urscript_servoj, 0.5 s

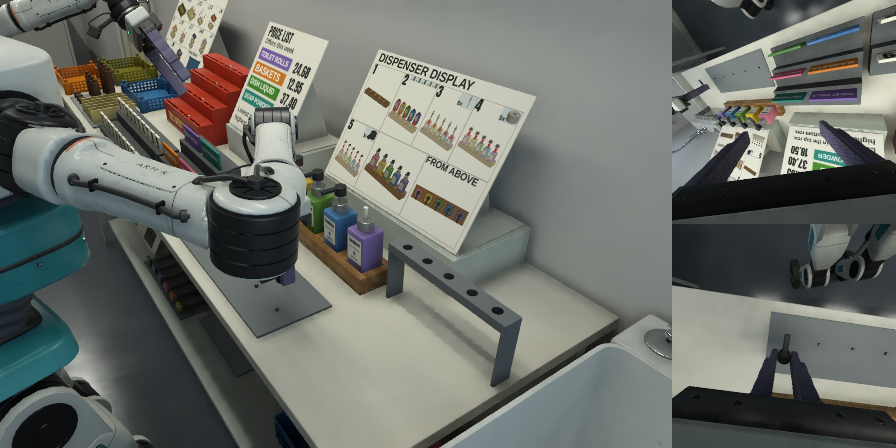R joints 70 81 -76 128 -95 88 -117, 337 -341 903, 0 0 -100, 29 96 0, 23. L joints 91 55 -74 92 -67 74 -164, 539 174 1090, 21 -60 -77, 41 77 -48, 128. Torso joints 368. Base. Camera -177 -895 1445, 66 55 -51, 64 -77 0
servoj([1.2294, 1.4132, -1.3200, 2.2262, -1.6656, 1.5323, -2.0401]) # right
rq_move(209) # right
servoj([1.5966, 0.9592, -1.2964, 1.5985, -1.1753, 1.2868, -2.8589]) # left
rq_move(0) # left
set_torso([0.368])
set_base([0.000, 0.000, 0.0000])

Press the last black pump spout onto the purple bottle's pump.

servoj([1.4492, 1.2847, -1.3222, 1.9723, -1.5520, 1.7022, -2.1602]) # right
rq_move(255) # right
servoj([1.5997, 0.9582, -1.2953, 1.5969, -1.1742, 1.2901, -2.8577]) # left
set_torso([0.366])
